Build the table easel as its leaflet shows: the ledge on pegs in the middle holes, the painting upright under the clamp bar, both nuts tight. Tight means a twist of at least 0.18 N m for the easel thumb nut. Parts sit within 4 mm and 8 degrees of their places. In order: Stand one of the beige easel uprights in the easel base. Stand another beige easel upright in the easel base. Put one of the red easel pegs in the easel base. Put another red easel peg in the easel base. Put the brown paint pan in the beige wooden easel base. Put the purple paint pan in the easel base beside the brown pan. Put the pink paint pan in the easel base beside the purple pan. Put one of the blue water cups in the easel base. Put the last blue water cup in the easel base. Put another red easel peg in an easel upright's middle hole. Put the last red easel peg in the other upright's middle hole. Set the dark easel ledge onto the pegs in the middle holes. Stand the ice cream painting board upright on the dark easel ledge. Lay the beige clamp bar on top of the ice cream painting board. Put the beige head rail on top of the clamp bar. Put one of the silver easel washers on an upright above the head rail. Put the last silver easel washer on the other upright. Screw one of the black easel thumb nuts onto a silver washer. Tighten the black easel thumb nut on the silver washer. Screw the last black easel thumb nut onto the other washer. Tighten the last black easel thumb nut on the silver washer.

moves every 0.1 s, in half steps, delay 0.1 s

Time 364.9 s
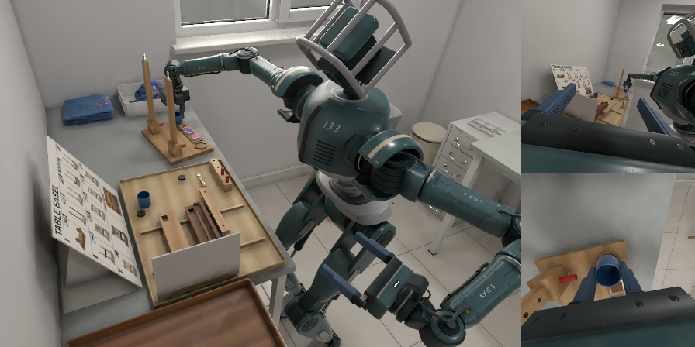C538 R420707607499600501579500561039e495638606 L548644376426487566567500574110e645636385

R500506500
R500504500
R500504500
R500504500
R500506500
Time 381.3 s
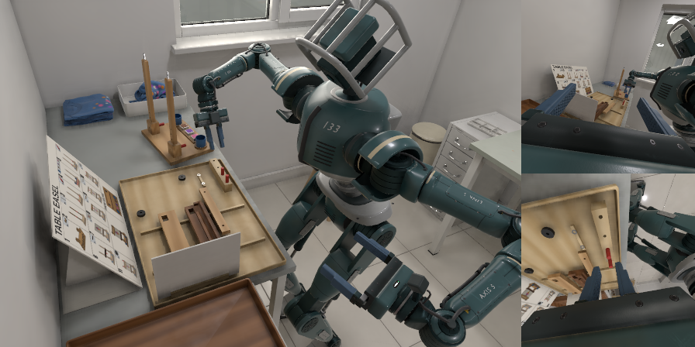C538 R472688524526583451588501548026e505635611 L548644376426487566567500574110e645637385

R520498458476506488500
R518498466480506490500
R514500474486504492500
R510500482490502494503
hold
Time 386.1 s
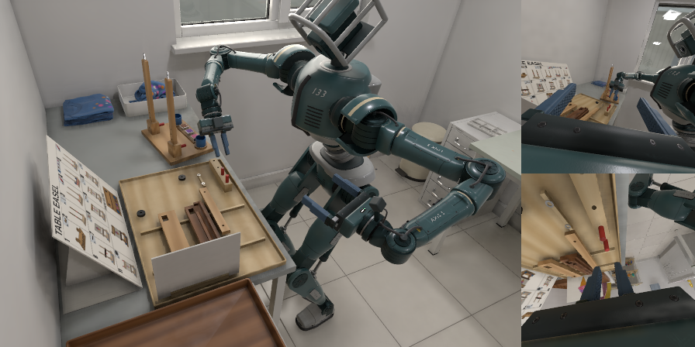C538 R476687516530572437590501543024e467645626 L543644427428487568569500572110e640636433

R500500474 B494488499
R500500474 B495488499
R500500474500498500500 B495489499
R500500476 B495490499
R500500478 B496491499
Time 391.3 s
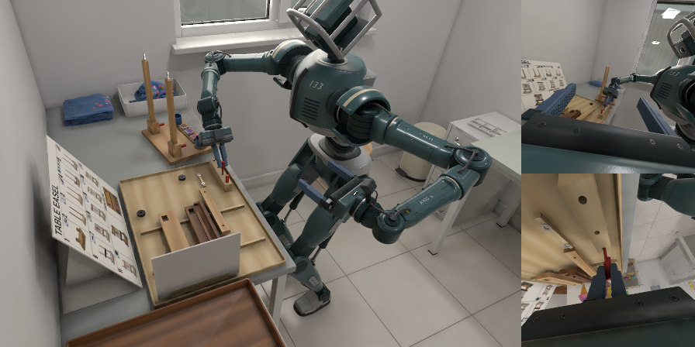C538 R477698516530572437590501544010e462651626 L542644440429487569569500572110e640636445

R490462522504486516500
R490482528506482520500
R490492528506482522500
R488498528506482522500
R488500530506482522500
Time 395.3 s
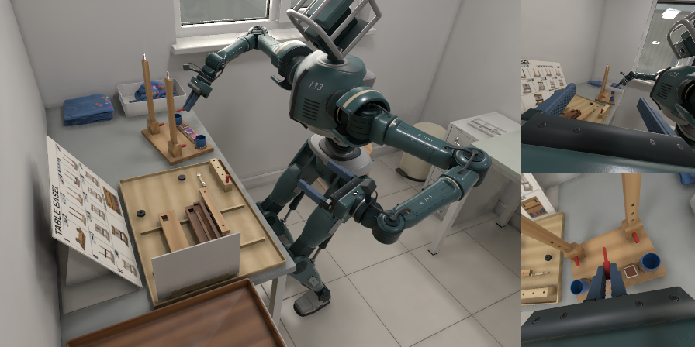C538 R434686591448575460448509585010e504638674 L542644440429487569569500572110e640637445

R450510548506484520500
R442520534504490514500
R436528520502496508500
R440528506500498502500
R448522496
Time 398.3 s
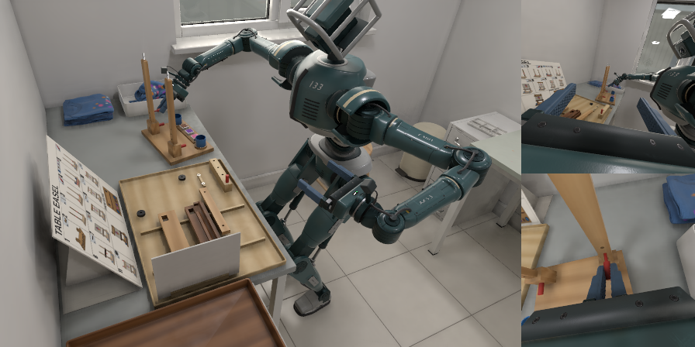C538 R408692595443570457440500580010e493639668 L542644440429487569569500572110e640637445

R494500496
R496498498
R496498496
R494498496
R494498496
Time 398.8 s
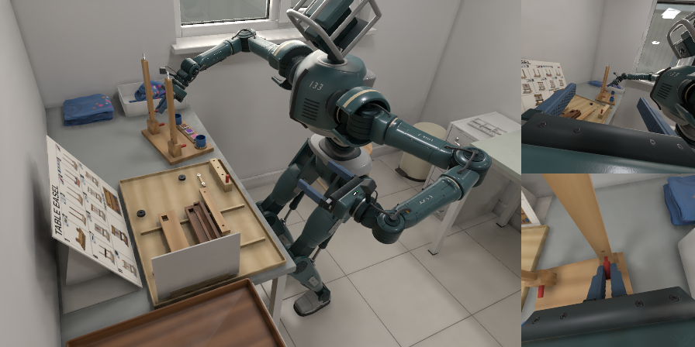C538 R406692594443570457440499580010e492639668 L542644440429487569569500572110e640637445

R494500496
R494500496
R494500496
R496498496
hold
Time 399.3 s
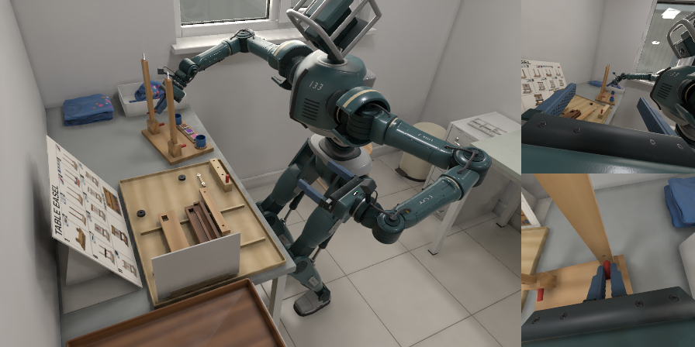C538 R405692593443570457440500580010e490639666 L542644440429487569569500572110e640637445

hold
hold
hold
hold
hold
R500500500500500500515
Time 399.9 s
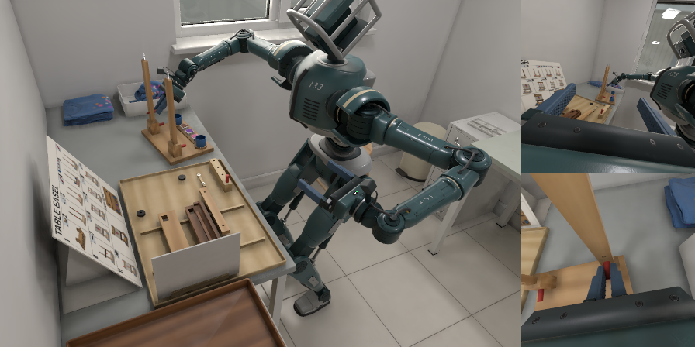C538 R405692593443570457440499580010e490639666 L542644440429487569569500572110e640637445

R498500500500500500514
hold
hold
hold
hold
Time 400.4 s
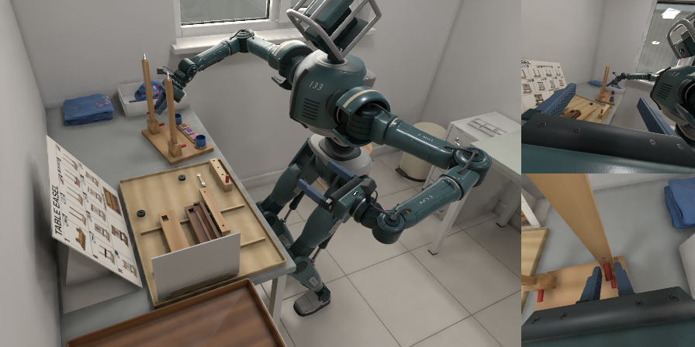C538 R405692593443570457440499580024e490639666 L542644440429487569569500572110e640637445

hold
R514484510
R530468518
R552460510498506492500
R568464490496514484500
R572476468494518478500
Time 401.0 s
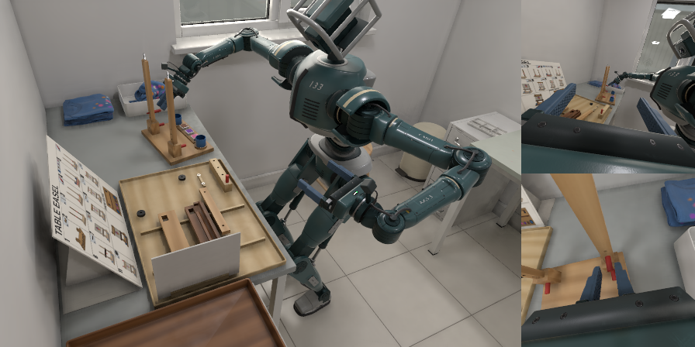C538 R411687595444571458441501581024e495638670 L542644440429487569569500572110e640637445

R570488454492520474500
R568498448492522472500
R566500448494522472500
R566500448494522472500
R566496448492522472500
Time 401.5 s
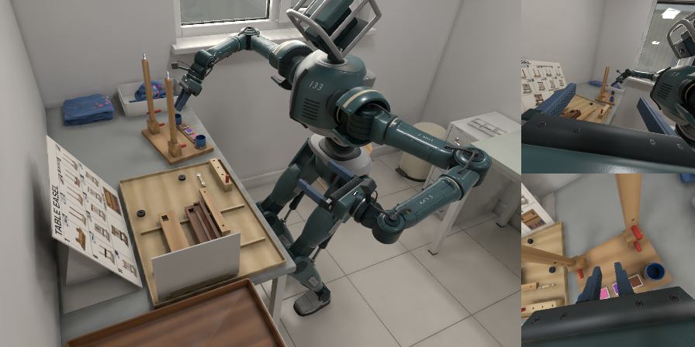C538 R430683583455581463461519590024e492638668 L542644440429487569569500572110e640637445

R566496448492520472500
R568498448492520470500
R566498448494522472500e462492472 Le500500498
R566498450494522472500
R564500450492522472500
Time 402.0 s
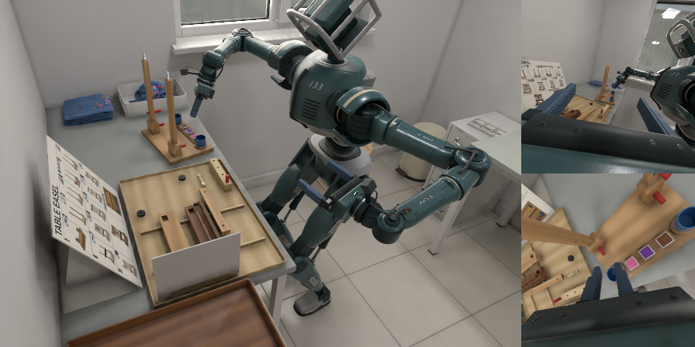C538 R448682569469589466486531594024e483637661 L542644440429487569569500572110e640637445

R560502450492522472500
R548500452494520472500
R534500452494520472500
R526504452492522472500e466498464
R522508450492522472500
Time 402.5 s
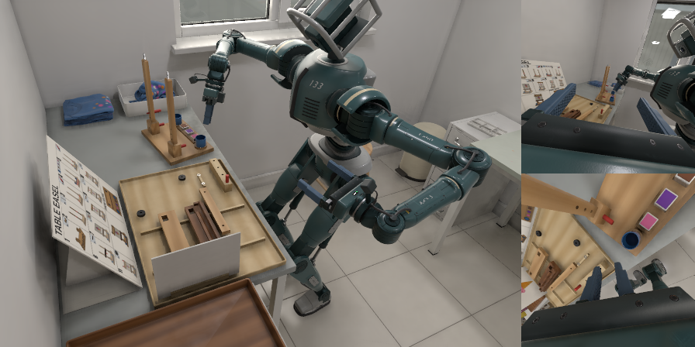C538 R459682558484592465510537593024e476637653 L542644440429487569569500572110e640637445

R520510452492522472500
R520510452492522472500
R520508452492522474500
R520506452492520474500
R522506450492520472500e480504466
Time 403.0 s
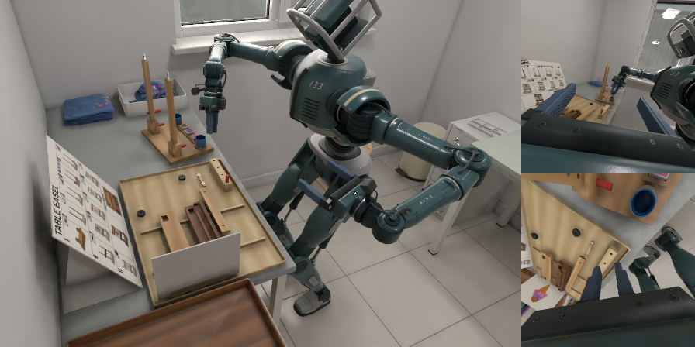C538 R465685544501592460540536584024e467639641 L542644440429487569569500572110e640637445

R522506452492522472500 Le500498500
R522504452494522474500
R520504452494522474500
R518506452492522472500
R518504452492522472500
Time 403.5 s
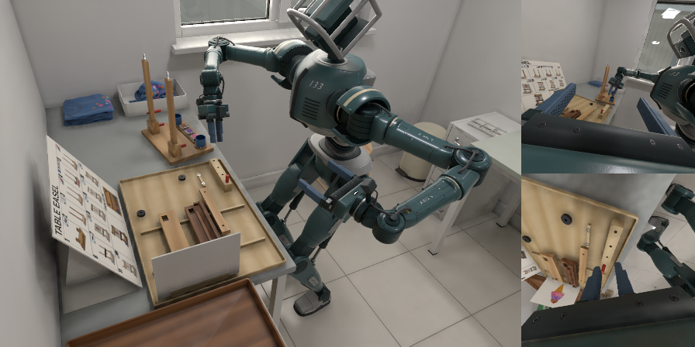C538 R471687531515587453564527572024e463641633 L542644440429487569569500572110e640637445

R518504454492522474500
R520504454492520474500
R518504452492522472500
R518504450492522472500
R518510450492522474500
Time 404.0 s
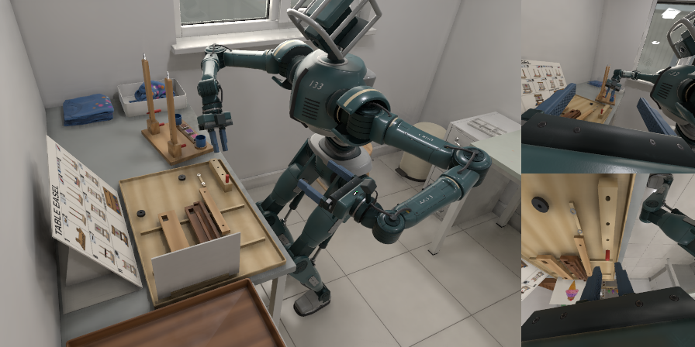C538 R475688520525580445581514557024e462645627 L542644440429487569569500572110e640637445

R522518450494520476500
R522534454496514482500
R518544460496508490500
R512542470
R508532480
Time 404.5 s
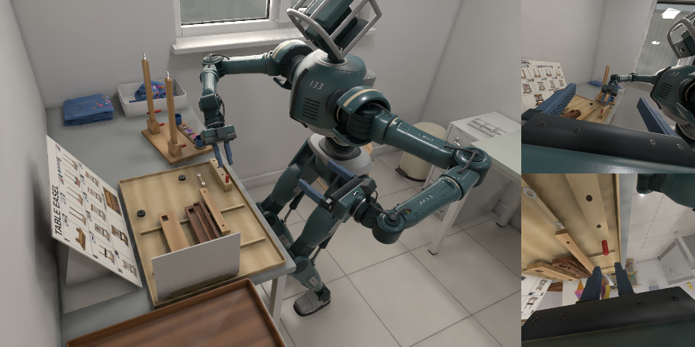C538 R480696507530571437590501544024e460654617 L542644440429487569569500572110e640637445

R504516490
R502506498
hold
hold
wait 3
R500506500
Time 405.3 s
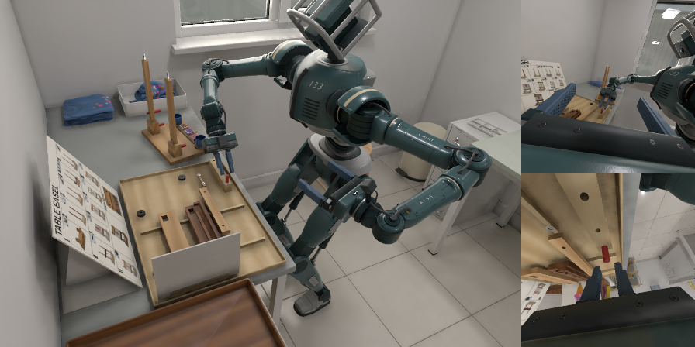C538 R481699506530571437590501544024e461655616 L542644440429487569569500572110e640637445

R500514500
R502522500
R502524500
R500522500
R498520498
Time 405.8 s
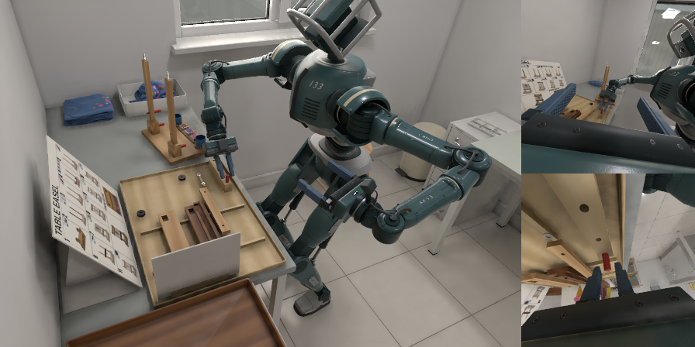C538 R481704506530571437590501544024e461657616 L542644440429487569569500572110e640637445

R500516498
R500510500
R500504500
R500502500
hold
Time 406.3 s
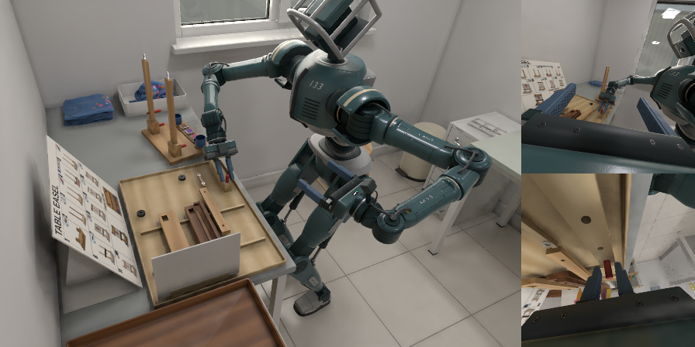C538 R481706505530571437590501544024e461658615 L542644440429487569569500572110e640637445

hold
R500500500500500500476
hold
hold
hold
hold
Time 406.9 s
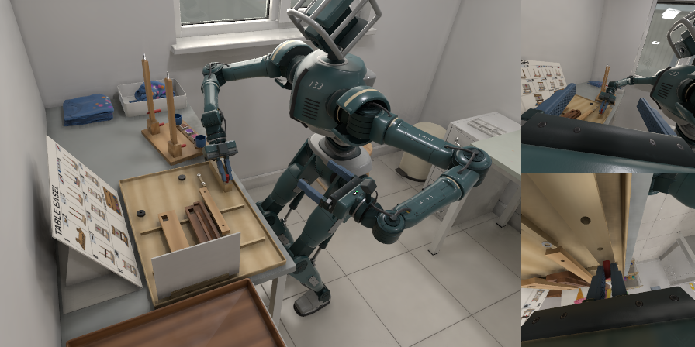C538 R481706505530571437590501544010e461659615 L542644440429487569569500572110e640637445

hold
R500478500
R502454502e492472502
R500430506502498504500
R498424510504492508500
R492442520504486516500
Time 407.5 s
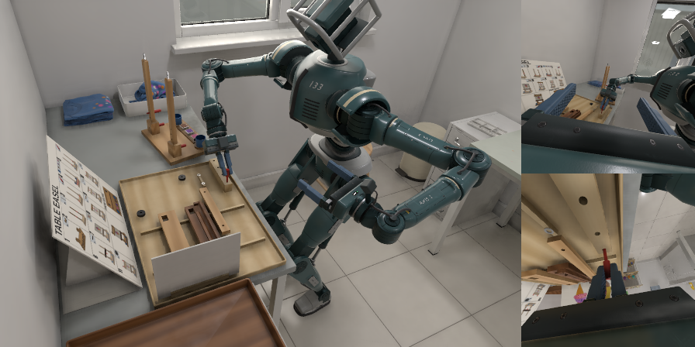C538 R481696506529572437589502545010e460651616 L542644440429487569569500572110e640637446

R488474530506480522500
R486492534506480526500
R488496534508478526500
R488496532508478526500
R486496532508478526500
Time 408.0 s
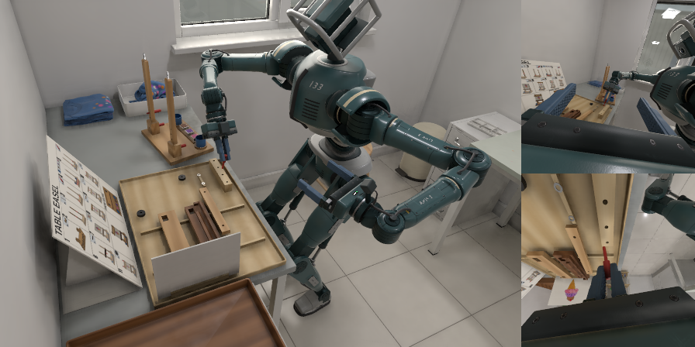C538 R479690514524581447578517560010e459645619 L542644440429487569569500572110e640637446

R486496532506480528500
R488496532506480528500
R486496532508478526500
R486496532508478526500
R486496532508478526500
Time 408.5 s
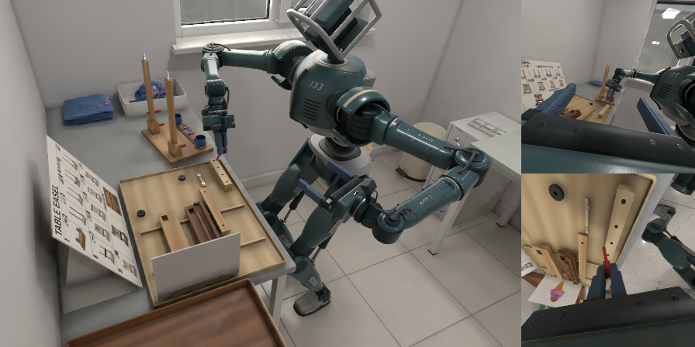C538 R475688522512588455559530575010e460640623 L542644440429487569569500572110e640637446

R488496534506480526500
R486496532506480526500e504478518
R486496532508478526500
R486496532508478526500
R486496532508480526500
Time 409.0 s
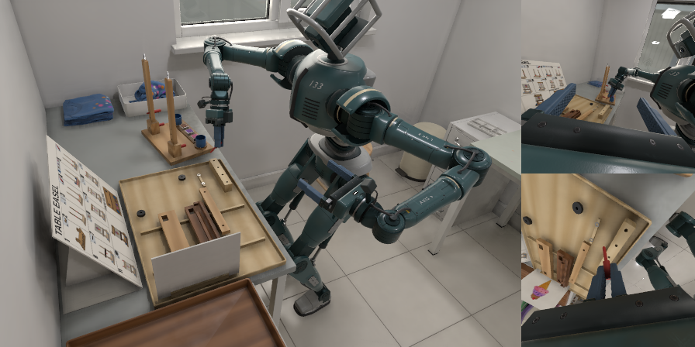C538 R472687530498592461534537586010e461636628 L542644440429487569569500572110e640637445

R486494532506480528500
R486494532506478528500
R484494530508478526500
R484492530508480526500
R486494530508480526500
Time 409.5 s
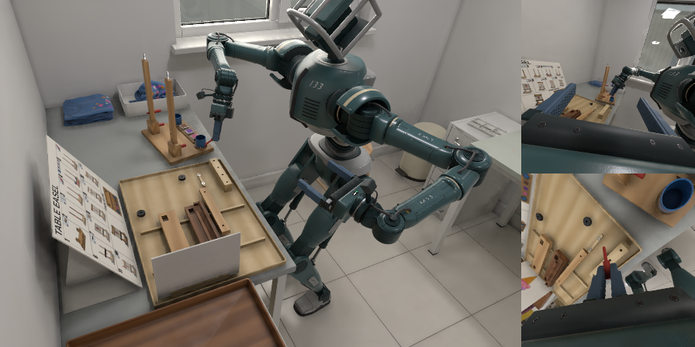C538 R468685538483592465508536593010e464633633 L542644440429487569569500572110e640637445

R486494530506480526500
R484494532506478526500
R482496532508478526500
R478500534508480526500
R474502534506480526500
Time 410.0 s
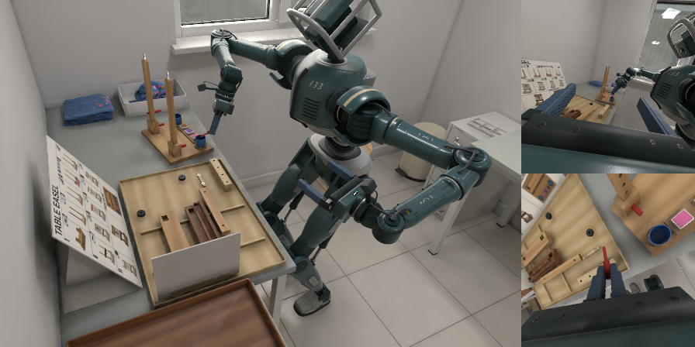C538 R465684546469589466484531594010e467633640 L542644440429487569569500572110e640637445

R474504536506478526500
R472504538508478526500
R472506538508480526500
R470506536506480528500
R470506538506480528500
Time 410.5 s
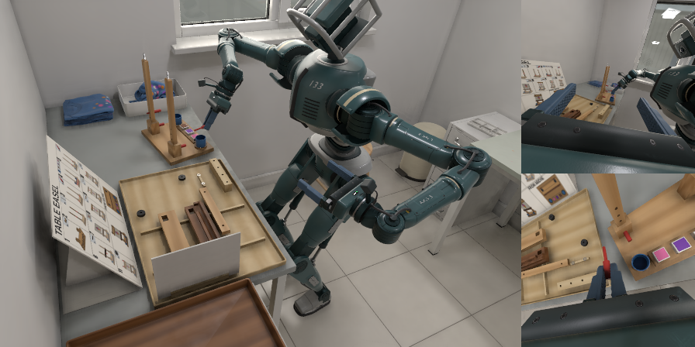C538 R458685555455582464460518590010e474635651 L542644440429487569569500572110e640637445

R470508538506480526500
R464514532506480526500
R458522524506480524500
R456532504504486516500
R456534486502494508500
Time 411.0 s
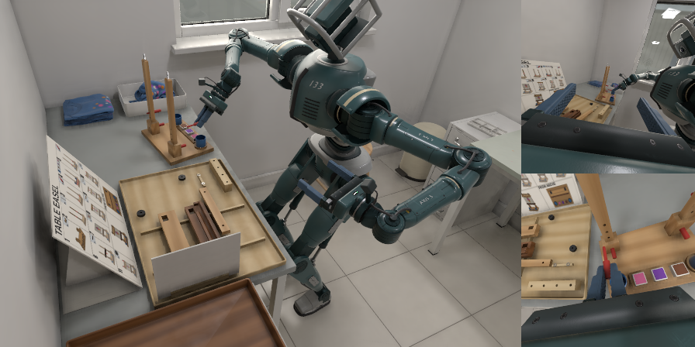C538 R448690564444571458440500580010e484638662 L542644440429487569569500572110e640637445

R462522476
R472508480
R484500490
hold
hold
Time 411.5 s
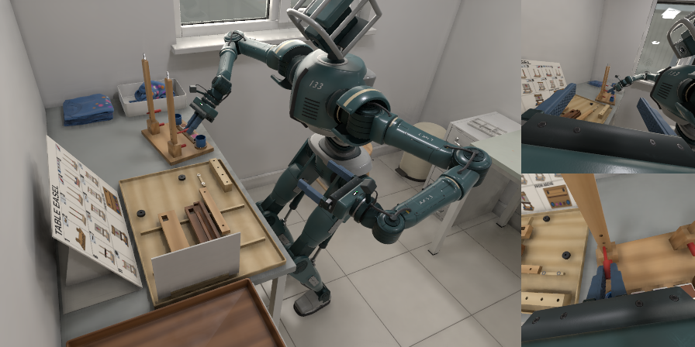C538 R440694560443570457439499579010e480639657 L542644440429487569569500572110e640637445

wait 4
R500498498
R498496498
R496496498
R494498498
R492500496
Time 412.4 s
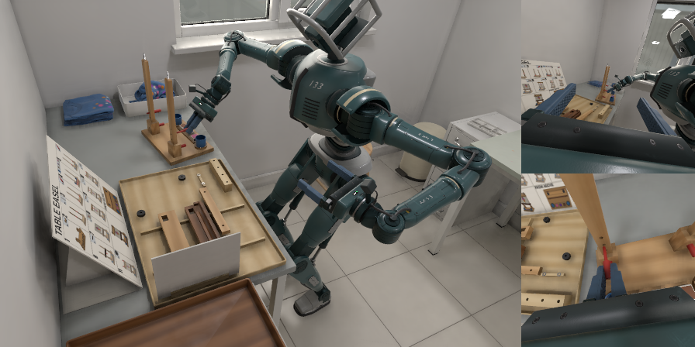C538 R440693560443570457439499579010e479639657 L542644440429487569569500572110e640637445

R492500496
R494500496
R494500494
R494500494e492494494
R494500496
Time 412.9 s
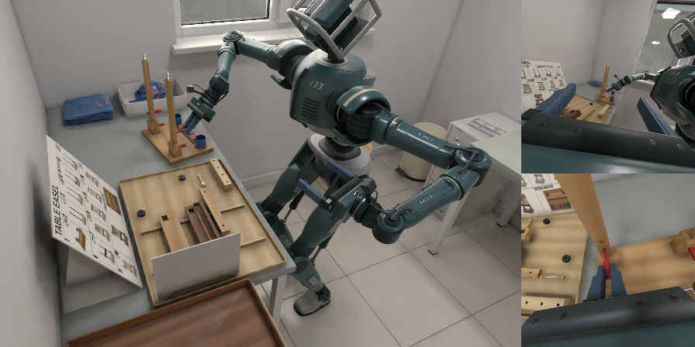C538 R438693559443570457439499579010e478639656 L542644440429487569569500572110e640637445

R494498496
R494498496
R494500496
R494500496
R494500496
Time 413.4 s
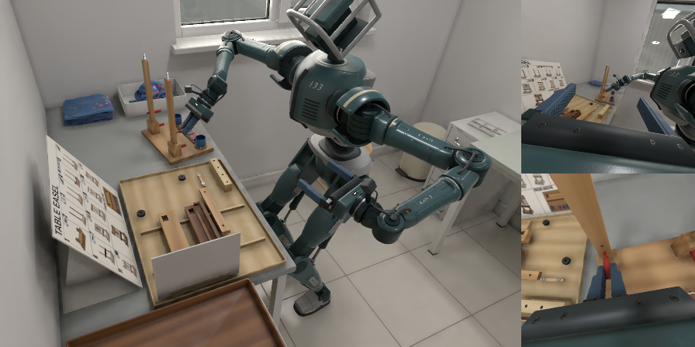C538 R437693557443570457439499579010e477638654 L542644440429487569569500572110e640637446

R494500494
R494500494
R494498496
R494498496
R494498496
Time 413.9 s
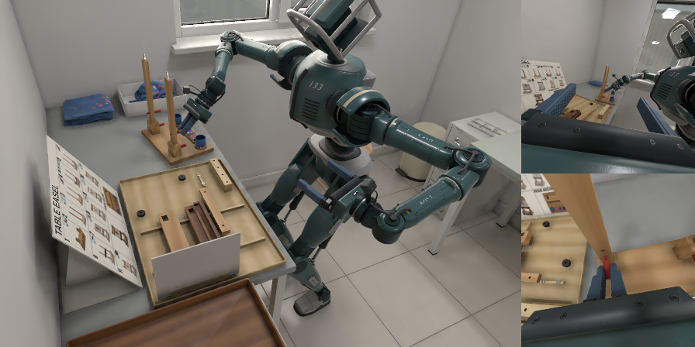C538 R435693556443570457439499579010e476638653 L542644440429487569569500572110e640637446

R494498496
R496498496
R496500496
hold
hold
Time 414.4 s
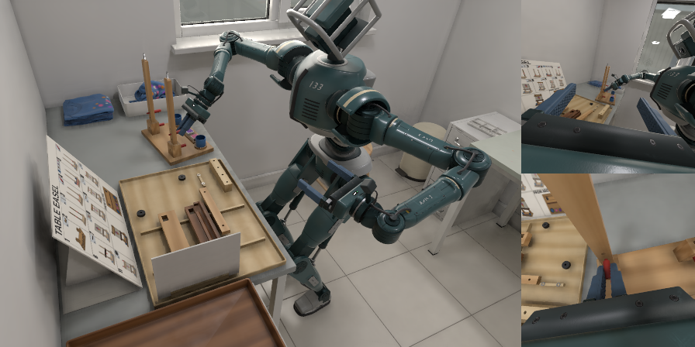C538 R434693555443570457439499579010e475638652 L542644440429487569569500572110e640637446

hold
hold
hold
hold
hold
R498500500
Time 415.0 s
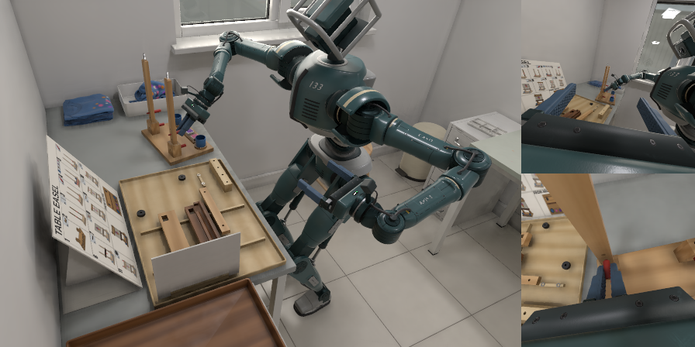C538 R434693555443570457439499579010e475638652 L542644440429487569569500572110e640637446

hold
R498500498
hold
hold
hold
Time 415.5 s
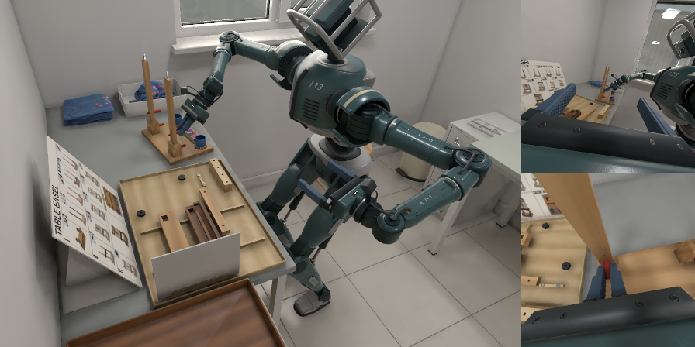C538 R433693555443570457439499579010e475638652 L542644440429487569569500572110e640637446

hold
R500500500500500500517
hold
hold
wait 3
R518492512500500500503
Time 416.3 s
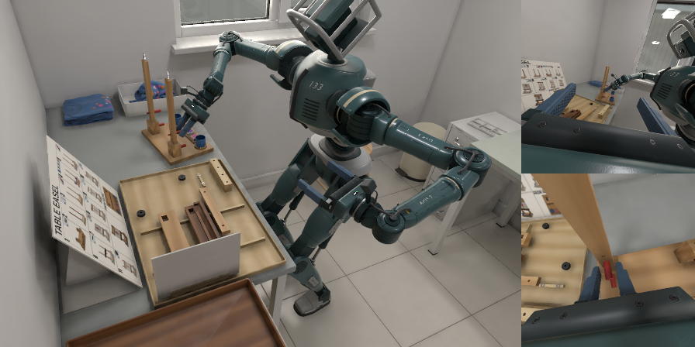C538 R433693555443570457439499579027e475638652 L542644440429487569569500572110e640637446

R536486522500500500506
R548478526498508496500
R552478522498518490500
R542484510496526488500
R528490498496530486500
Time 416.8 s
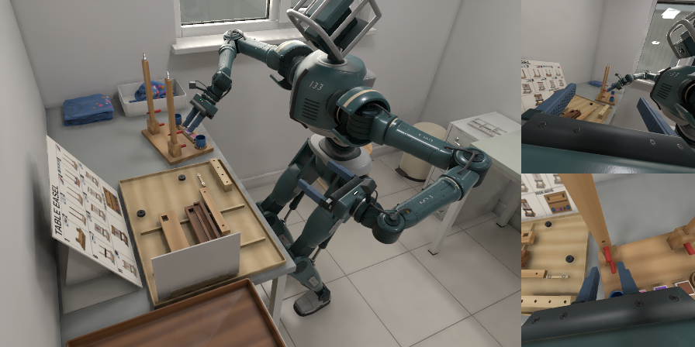C538 R444689560442572461446502584033e478637656 L542644440429487569569500572110e640637446

R522494490496530484500
R520494488496530484503e468486460
R520494488496530486500
R520494488496530486500
R520496488496530484500
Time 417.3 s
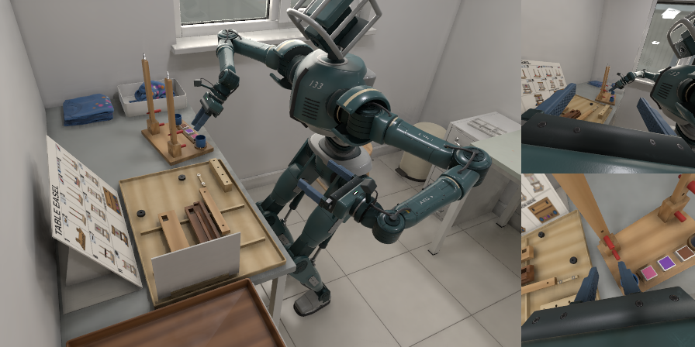C538 R449687557443578474472512595036e470635646 L542644440429487569569500572110e640637445

R520494486496530484500
R522494486496530484500
R522494486496530486505
R522494488496530486500
R522496488496530484497
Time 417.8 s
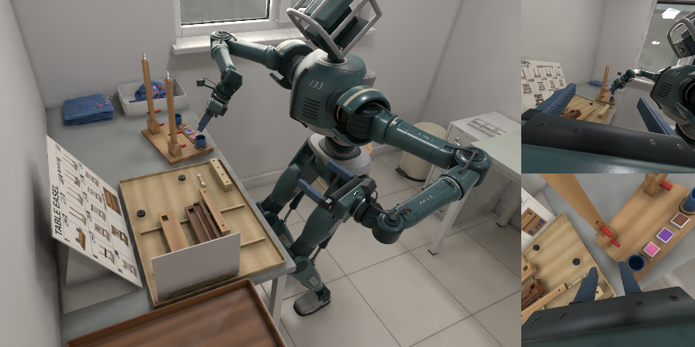C538 R454685554449585486501517599041e464634635 L542644440429487569569500572110e640637445

R518498484496530484500e484490462
R514500478494530486500
R512502472494530486500
R510506468496530484500
R508508468496530484500
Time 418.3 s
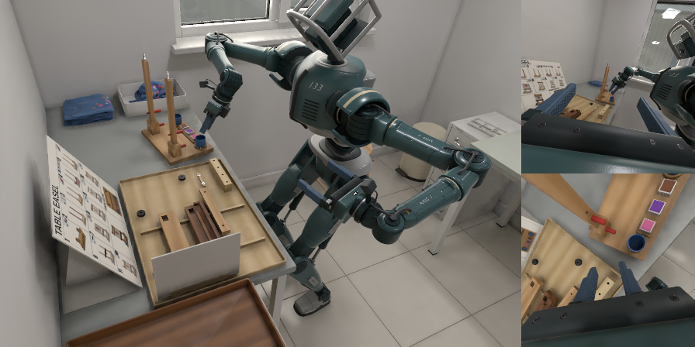C538 R458685549459591495531519593038e460633624 L542644440429487569569500572110e640638446

R508506468496530486500
R510506468496530486500
R510508466494530484500
R510508466494530484500
R510506468496530486500
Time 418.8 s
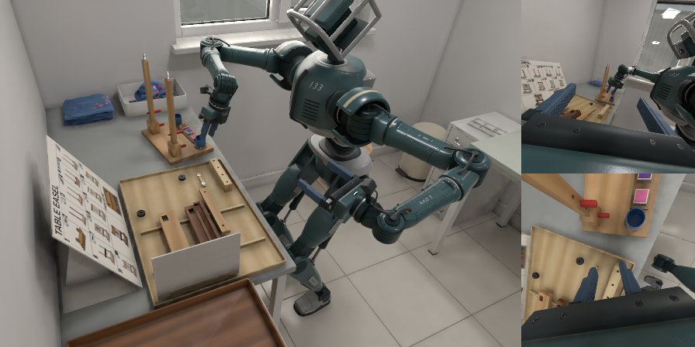C538 R460687540472596501558516580038e458635613 L542644440429487569569500572110e640638446

R512506468496530486500
R510506468494530486500
R510506466494530486500
R510506466496530484500
R510506466496530484500
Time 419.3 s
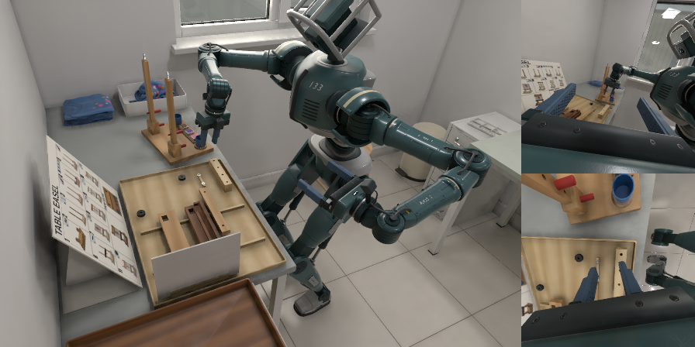C538 R462688533484599503577511562038e457637606 L542644440429487569569500572110e640638446

R510504466494530486500
R510504470494526488500
R508504476496522490500
R506504482498516492500
R504502486498512494500
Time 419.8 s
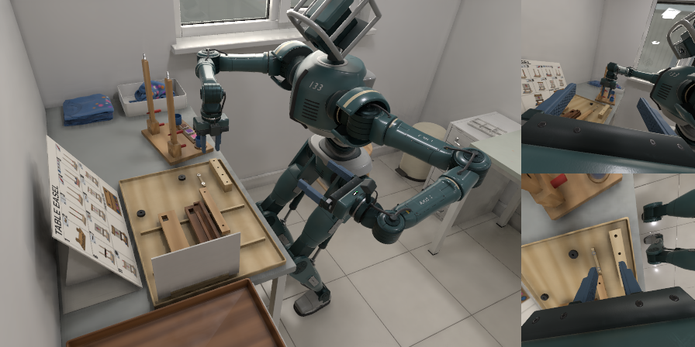C538 R465690524498600502592501539038e457640598 L542644440429487569569500572110e640638446

R502502492
hold
hold
hold
B501501500
B503505501
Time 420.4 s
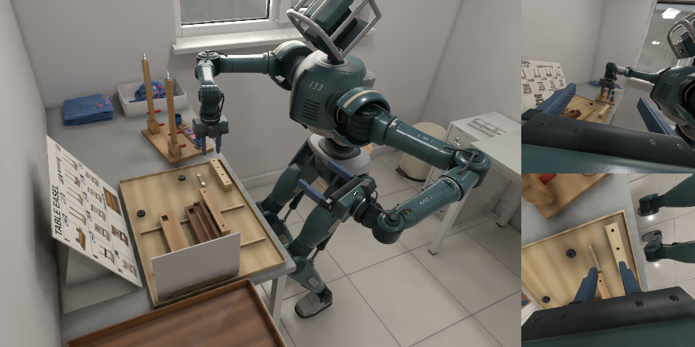C538 R465690523500600501593500536038e457640598 L542644440429487569569500572110e640638445

B505510503
B508516505
B511522506
B514526506
B516530507
